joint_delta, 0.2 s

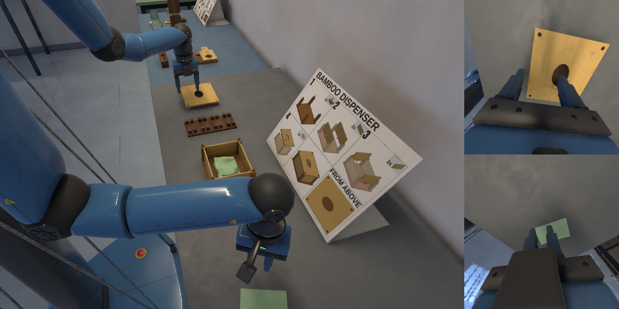R joints 17 -2 98 0 -96 -72, 409 -313 91, 0 1 -100, 83 -56 0, 22. L joints 37 19 65 0 -84 -131, 447 496 56, 0 0 -100, 100 -6 0, 68. Torso joints 797. Base. Camera 262 -542 657, 25 68 -69, 94 -35 0

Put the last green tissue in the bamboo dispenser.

R565517467495516359500 L500500499500500500500
